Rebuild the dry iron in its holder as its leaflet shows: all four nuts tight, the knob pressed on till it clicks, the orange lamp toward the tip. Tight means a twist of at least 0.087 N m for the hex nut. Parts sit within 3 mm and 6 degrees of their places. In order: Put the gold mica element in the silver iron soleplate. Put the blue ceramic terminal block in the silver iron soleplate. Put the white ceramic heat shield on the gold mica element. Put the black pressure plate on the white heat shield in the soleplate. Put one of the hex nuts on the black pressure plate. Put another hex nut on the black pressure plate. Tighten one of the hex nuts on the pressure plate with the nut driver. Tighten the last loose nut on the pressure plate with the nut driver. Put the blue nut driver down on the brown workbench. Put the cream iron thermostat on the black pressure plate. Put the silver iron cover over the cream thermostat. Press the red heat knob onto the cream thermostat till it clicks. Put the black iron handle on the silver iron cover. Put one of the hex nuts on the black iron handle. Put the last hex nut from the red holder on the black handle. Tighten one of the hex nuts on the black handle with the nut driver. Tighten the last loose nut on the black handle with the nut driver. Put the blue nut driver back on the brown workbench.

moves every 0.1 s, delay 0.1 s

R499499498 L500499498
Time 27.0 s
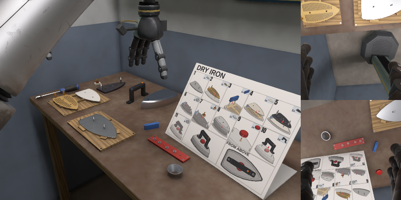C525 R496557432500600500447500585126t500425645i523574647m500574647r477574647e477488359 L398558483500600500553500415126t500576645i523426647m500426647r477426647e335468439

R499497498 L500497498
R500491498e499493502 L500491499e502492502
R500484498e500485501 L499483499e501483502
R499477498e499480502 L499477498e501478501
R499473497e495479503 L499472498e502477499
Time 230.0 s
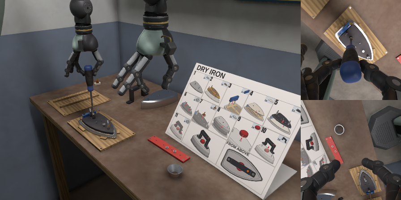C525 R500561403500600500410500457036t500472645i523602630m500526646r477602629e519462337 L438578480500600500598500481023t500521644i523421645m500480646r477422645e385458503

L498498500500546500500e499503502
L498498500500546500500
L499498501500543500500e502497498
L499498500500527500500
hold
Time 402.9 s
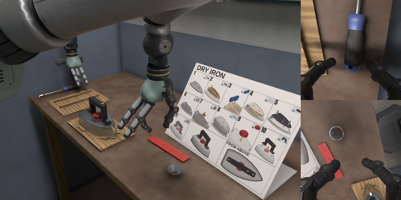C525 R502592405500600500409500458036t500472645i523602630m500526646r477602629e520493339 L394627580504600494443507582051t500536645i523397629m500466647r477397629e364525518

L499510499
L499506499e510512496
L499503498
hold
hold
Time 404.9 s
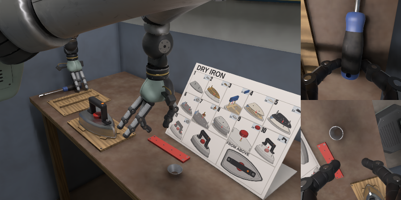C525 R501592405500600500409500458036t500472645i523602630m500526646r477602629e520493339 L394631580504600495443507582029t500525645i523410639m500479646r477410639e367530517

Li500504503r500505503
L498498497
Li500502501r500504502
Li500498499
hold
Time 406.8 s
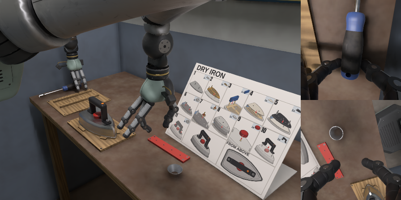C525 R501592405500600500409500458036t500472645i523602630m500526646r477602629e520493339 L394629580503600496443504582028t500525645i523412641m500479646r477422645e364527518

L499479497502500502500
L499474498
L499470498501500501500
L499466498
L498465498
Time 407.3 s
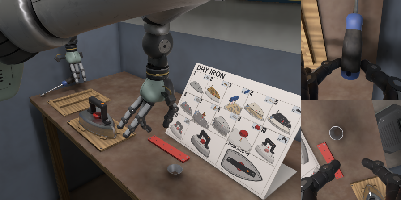C525 R501592405500600500409500458036t500472645i523602630m500526646r477602629e520493339 L394617580500600500443500582028t500525645i523412641m500479646r477422645e358517520

L497465497
L494467495
L486469490
L477471486
L474475483
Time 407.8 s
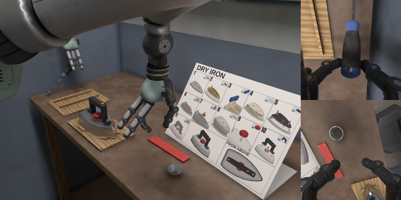C525 R501592405500600500409500458036t500472645i523602630m500526646r477602629e520493339 L391599578500600500443500582028t500524645i523412641m500479646r477422645e349506520

L477481482
L482487485
L487491489m500506498
L494495494i500497498m500503499r500497499
Li500496497r500495498
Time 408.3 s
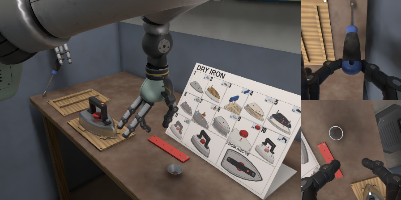C525 R501592405500600500409500458036t500472645i523602630m500526646r477602629e520493339 L380590570500600500443500582022t500522644i523412641m500483646r477422645e331502518

Lm500504499r500495498
hold
Lm500505499r500498499
hold
Lt500496499
L500500499m500506498r500501500
Lt500495499
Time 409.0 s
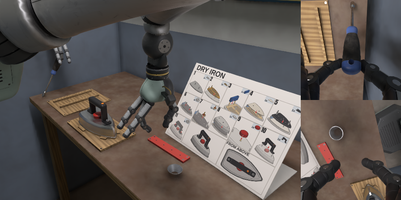C525 R501592405500600500409500458036t500472645i523602630m500526646r477602629e520493339 L380590570500600500443500582022t500521644i523412641m500482646r477416643e331501518

Li500497498
L499499499501500500500r500501501
Lm500507498r500502501
L498497498t500495499i500498499e502496500
L495496496r500502501e499494499
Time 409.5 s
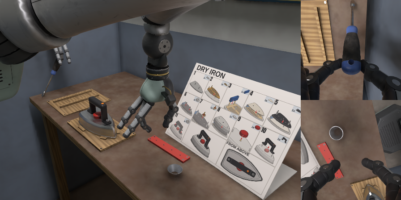C525 R501592405500600500409500458036t500472645i523602630m500526646r477602629e520493339 L380590570500600500443500582021t500521644i523411640m500482646r477419643e331502518

L492494493m500508498r500502501e494491497
L487492489t500494499i500501500
L485490486
L482490485i500502501m500509497r500502501
L482491485t500494498i500505503
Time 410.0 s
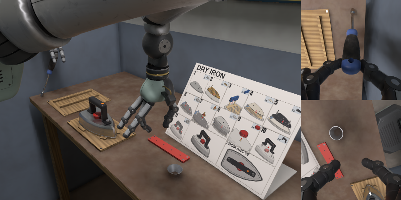C525 R501592405500600500409500458036t500472645i523602630m500526646r477602629e520493339 L374586565500600501443500582021t500520645i523412640m500482646r477421644e323498516

L481493485
L481495485
L481496486
L483499488e485501493
L485500490e489498494
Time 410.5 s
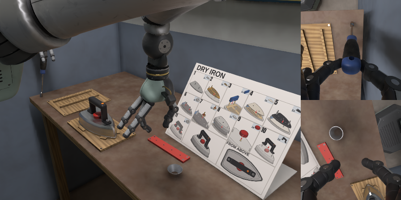C525 R501592405500600500409500458036t500472645i523602630m500526646r477602629e520493339 L364583558501600501443500582020t500520645i523416643m500482646r477422645e311500511

L490501493
hold
L498503499
hold
hold
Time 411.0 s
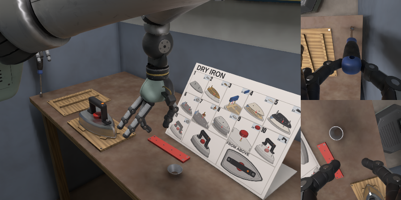C525 R501592405500600500409500458036t500472645i523602630m500526646r477602629e520493340 L361582557501600501443500582020t500521645i523416643m500483646r477422645e306499509

L496502497
L494500495e498497498
L491499493e495495496
L489499492e493496495
L488499491e493497495
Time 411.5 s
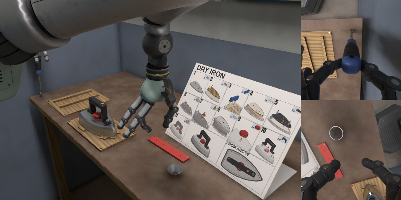C525 R501592405500600500409500458036t500472645i523602630m500526646r477602629e520493340 L358582555500600500443500582020t500521645i523416643m500483646r477422645e304499508

L489499491e493498495
L492499492e494499496
L495500494e497499498
L497500497
hold
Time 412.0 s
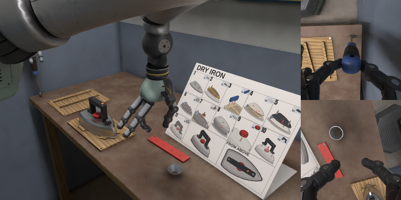C525 R501592405500600500409500458036t500472645i523602630m500526646r477602629e520493340 L354582551500600501443500582020t500520645i523416643m500482646r477422645e299498505

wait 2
Lt500497499m500504499
Lt500500501m500501500
Lt500501500m500499500
Lt500501500
Lm500499500
Lt500502500m500499500
Lt500504500m500496500
Lt500505500m500495500
Lt500503500m500497500
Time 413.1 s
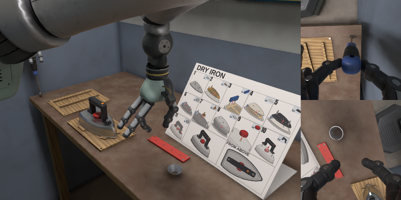C525 R501592405500600500409500458036t500472645i523602630m500526646r477602629e520493340 L354582551500600500443500582026t500523645i523416643m500480646r477422645e299498505

Lt500501500i500498499r500497499
L500500498i500490493m500499500r500487493
L500502498i500489493r500482489
L499504499i500489492r500482488
L499506499i500489492r500487491
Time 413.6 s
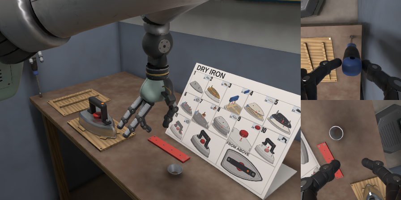C525 R501592405500600500409500458036t500472645i523602630m500526646r477602629e520493340 L354583551500600500443500582032t500526645i523409638m500476646r477412640e299499505

L499505499r500492494
L500502499i500494495
L500501499r500498498
hold
hold
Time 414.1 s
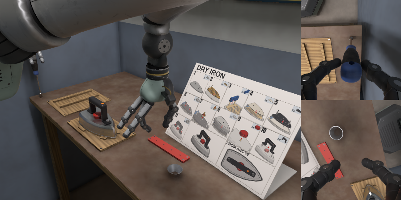C525 R501592405500600500409500458036t500472645i523602630m500526646r477602629e520493340 L353585551500600500443500582032t500526645i523398630m500476646r477398630e299499505

Lt500498500m500501501
Lt500495500m500504501
Lt500495500m500504500
Lt500499500m500501500
Lt500491497i500502502m500516495r500499499
Lt500481492i500505504m500530486r500502501
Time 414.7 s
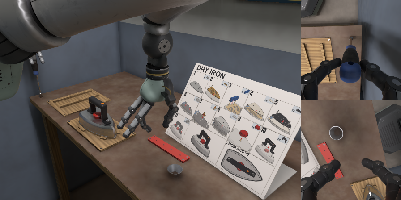C525 R501592405500600500409500458036t500472645i523602630m500526646r477602629e520493340 L353585551500600500443500582029t500524645i523398629m500477647r477400631e299499505

Lt500474488i500506505m500539479r500505504
Li500506505m500537480r500506505
Lt500474489i500506505m500538480r500505503
Li500506505r500503502
Li500506505r500502502
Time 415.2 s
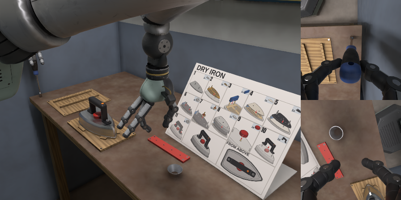C525 R501592405500600500409500458036t500472645i523602630m500526646r477602629e520493340 L353585551500600500443500582025t500522644i523405636m500479646r477409639e299499505

Lr500506503
Lr500504502
L500498498r500501500
hold
hold
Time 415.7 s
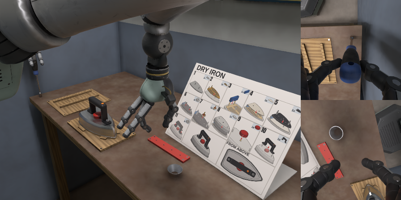C525 R501592405500600500409500458036t500472645i523602630m500526646r477602629e520493340 L354585551500600500443500582025t500522644i523412641m500479646r477417644e299499505

hold
R500498499 L500497499
R500494499e500494502 L500492499e503491502
R499487499e500487502 L500486499e503484502
R499481499e500481502 L500480499e503480502
R500476498e500479501 L500475498e502478501
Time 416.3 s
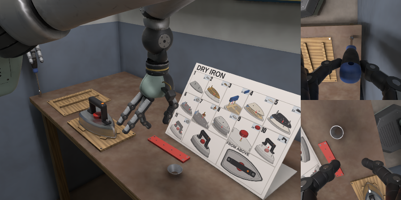C525 R501588405500600500409500458036t500472645i523602630m500526646r477602629e520490340 L354581551500600500443500582025t500522644i523412641m500479646r477417643e299496505

R500472498e499477500 L500470498e502476501
R500475499e500478500 L500473499e503477501
R500481499e500480502 L499480499e503479502
R500481499e500481502 L499481499e503480502
R500481499e500481502 L500481499e502480502
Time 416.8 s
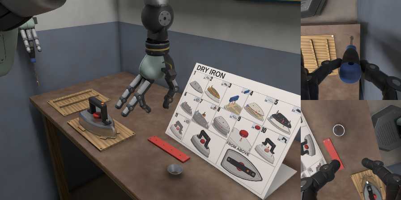C525 R501576405500600500409500458036t500472645i523602630m500526646r477602629e519478339 L353568551500600500443500582025t500522644i523412641m500479646r477417643e299485505

R500481499e501480502 L500480498e502479502
R500478498e500478502 L500477498e502477501
R500478498e500478502 L500477498e503478501
R499479498e500480502 L499478498e503479502
R500480499e501480502 L499479499e503479502
